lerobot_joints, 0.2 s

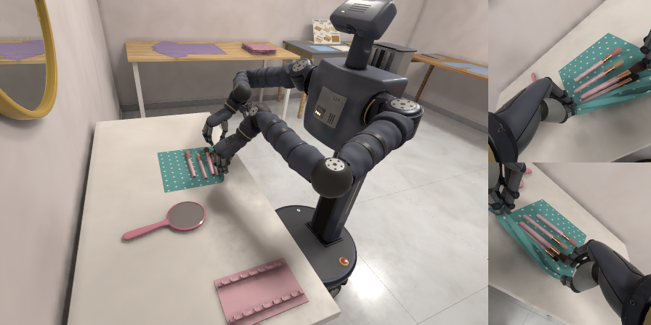R joints 49 63 -57 135 39 -80 68, 462 -219 845, 6 5 -100, 100 -2 6, 24, tips 15 28 125, 21 67 126, 4 68 126, -13 68 122, -28 69 109. L joints 78 18 -85 109 43 -88 83, 505 -36 856, 0 -5 -100, -99 12 0, 0, tips 15 -40 125, 21 -53 126, 4 -50 124, -12 -47 122, -27 -49 110. Torso joints 589. Base. Camera 799 629 1382, -40 -72 -57, -89 44 8
{"right_j1.pos": 49.3, "right_j2.pos": 63.4, "right_j3.pos": -57.2, "right_j4.pos": 135.0, "right_j5.pos": 38.6, "right_j6.pos": -79.8, "right_j7.pos": 68.1, "right_grip.pos": 25, "right_thumb_x.pos": 15.4, "right_thumb_y.pos": 27.8, "right_thumb_z.pos": 124.8, "right_index_x.pos": 21.3, "right_index_y.pos": 66.6, "right_index_z.pos": 126.1, "right_middle_x.pos": 3.9, "right_middle_y.pos": 67.6, "right_middle_z.pos": 126.1, "right_ring_x.pos": -12.8, "right_ring_y.pos": 67.7, "right_ring_z.pos": 122.0, "right_little_x.pos": -28.0, "right_little_y.pos": 69.4, "right_little_z.pos": 109.5, "left_j1.pos": 78.2, "left_j2.pos": 18.4, "left_j3.pos": -84.7, "left_j4.pos": 109.1, "left_j5.pos": 43.5, "left_j6.pos": -87.5, "left_j7.pos": 83.2, "left_grip.pos": 0, "left_thumb_x.pos": 15.1, "left_thumb_y.pos": -39.9, "left_thumb_z.pos": 124.9, "left_index_x.pos": 21.2, "left_index_y.pos": -52.5, "left_index_z.pos": 126.3, "left_middle_x.pos": 3.9, "left_middle_y.pos": -49.6, "left_middle_z.pos": 124.4, "left_ring_x.pos": -12.3, "left_ring_y.pos": -47.3, "left_ring_z.pos": 121.9, "left_little_x.pos": -27.3, "left_little_y.pos": -49.0, "left_little_z.pos": 109.6, "t1.pos": 589.2, "forward.pos": 0.0, "left.pos": 0.0, "turn_left.pos": 0.0}

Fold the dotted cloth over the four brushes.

{"right_j1.pos": 48.3, "right_j2.pos": 62.8, "right_j3.pos": -57.7, "right_j4.pos": 136.6, "right_j5.pos": 35.2, "right_j6.pos": -80.0, "right_j7.pos": 69.5, "right_grip.pos": 33, "right_thumb_x.pos": 15.0, "right_thumb_y.pos": 23.3, "right_thumb_z.pos": 124.8, "right_index_x.pos": 20.6, "right_index_y.pos": 69.7, "right_index_z.pos": 125.9, "right_middle_x.pos": 3.9, "right_middle_y.pos": 69.2, "right_middle_z.pos": 125.1, "right_ring_x.pos": -12.8, "right_ring_y.pos": 69.7, "right_ring_z.pos": 121.9, "right_little_x.pos": -27.8, "right_little_y.pos": 72.1, "right_little_z.pos": 109.3, "left_j1.pos": 78.2, "left_j2.pos": 18.4, "left_j3.pos": -84.7, "left_j4.pos": 109.1, "left_j5.pos": 43.5, "left_j6.pos": -87.5, "left_j7.pos": 83.2, "left_grip.pos": 0, "left_thumb_x.pos": 17.0, "left_thumb_y.pos": -56.6, "left_thumb_z.pos": 118.9, "left_index_x.pos": 20.0, "left_index_y.pos": -41.4, "left_index_z.pos": 122.2, "left_middle_x.pos": 4.2, "left_middle_y.pos": -47.0, "left_middle_z.pos": 123.0, "left_ring_x.pos": -12.3, "left_ring_y.pos": -47.3, "left_ring_z.pos": 121.9, "left_little_x.pos": -27.2, "left_little_y.pos": -48.9, "left_little_z.pos": 109.5, "t1.pos": 589.2, "forward.pos": 0.1, "left.pos": 0.0, "turn_left.pos": 0.0}
